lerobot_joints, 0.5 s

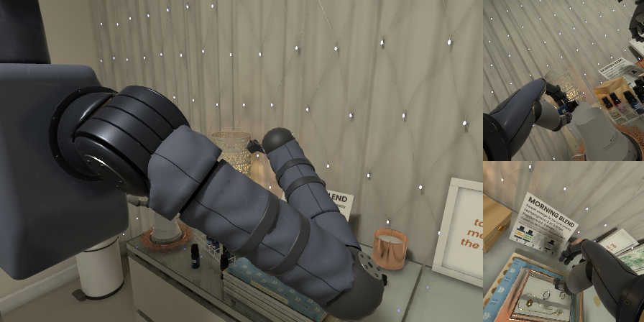R joints 33 44 -33 122 27 -96 55, 518 -246 203, 1 0 -100, 97 -24 1, 36, tips 15 21 124, 24 72 125, 6 73 125, -10 41 66, -21 39 59. L joints 60 72 -123 115 90 60 -26, 446 239 139, 71 -42 -57, -54 20 -82, 19, tips 15 -30 124, 23 -64 125, 6 -64 125, -10 -42 56, -22 -42 51. Torso joints 750. Base. Camera -145 -527 545, 78 55 -28, 57 -82 -1
{"right_j1.pos": 33.2, "right_j2.pos": 43.7, "right_j3.pos": -33.0, "right_j4.pos": 121.6, "right_j5.pos": 26.9, "right_j6.pos": -96.4, "right_j7.pos": 55.3, "right_grip.pos": 38, "right_thumb_x.pos": 15.5, "right_thumb_y.pos": 20.9, "right_thumb_z.pos": 124.0, "right_index_x.pos": 23.7, "right_index_y.pos": 71.8, "right_index_z.pos": 125.0, "right_middle_x.pos": 6.4, "right_middle_y.pos": 72.5, "right_middle_z.pos": 125.5, "right_ring_x.pos": -10.2, "right_ring_y.pos": 40.5, "right_ring_z.pos": 65.6, "right_little_x.pos": -21.1, "right_little_y.pos": 39.3, "right_little_z.pos": 59.3, "left_j1.pos": 60.4, "left_j2.pos": 72.3, "left_j3.pos": -123.0, "left_j4.pos": 114.7, "left_j5.pos": 90.3, "left_j6.pos": 59.6, "left_j7.pos": -25.5, "left_grip.pos": 20, "left_thumb_x.pos": 15.1, "left_thumb_y.pos": -29.9, "left_thumb_z.pos": 124.0, "left_index_x.pos": 23.3, "left_index_y.pos": -63.9, "left_index_z.pos": 125.1, "left_middle_x.pos": 6.3, "left_middle_y.pos": -63.8, "left_middle_z.pos": 125.2, "left_ring_x.pos": -9.9, "left_ring_y.pos": -42.0, "left_ring_z.pos": 56.1, "left_little_x.pos": -21.8, "left_little_y.pos": -41.7, "left_little_z.pos": 51.0, "t1.pos": 750.0, "forward.pos": 0.0, "left.pos": 0.0, "turn_left.pos": 0.0}

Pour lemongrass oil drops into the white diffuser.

{"right_j1.pos": 30.2, "right_j2.pos": 44.7, "right_j3.pos": -28.3, "right_j4.pos": 104.1, "right_j5.pos": 20.7, "right_j6.pos": -90.2, "right_j7.pos": 61.1, "right_grip.pos": 38, "right_thumb_x.pos": 15.6, "right_thumb_y.pos": 21.0, "right_thumb_z.pos": 124.0, "right_index_x.pos": 23.6, "right_index_y.pos": 72.0, "right_index_z.pos": 125.0, "right_middle_x.pos": 6.4, "right_middle_y.pos": 72.6, "right_middle_z.pos": 125.5, "right_ring_x.pos": -10.3, "right_ring_y.pos": 40.5, "right_ring_z.pos": 65.3, "right_little_x.pos": -20.7, "right_little_y.pos": 39.3, "right_little_z.pos": 59.3, "left_j1.pos": 59.1, "left_j2.pos": 71.9, "left_j3.pos": -122.0, "left_j4.pos": 119.6, "left_j5.pos": 91.5, "left_j6.pos": 59.7, "left_j7.pos": -70.3, "left_grip.pos": 5, "left_thumb_x.pos": 17.0, "left_thumb_y.pos": -47.9, "left_thumb_z.pos": 118.3, "left_index_x.pos": 22.2, "left_index_y.pos": -55.0, "left_index_z.pos": 122.3, "left_middle_x.pos": 5.9, "left_middle_y.pos": -55.1, "left_middle_z.pos": 121.9, "left_ring_x.pos": -10.4, "left_ring_y.pos": -41.5, "left_ring_z.pos": 56.8, "left_little_x.pos": -21.2, "left_little_y.pos": -40.9, "left_little_z.pos": 51.6, "t1.pos": 750.1, "forward.pos": 0.0, "left.pos": 0.0, "turn_left.pos": 0.0}
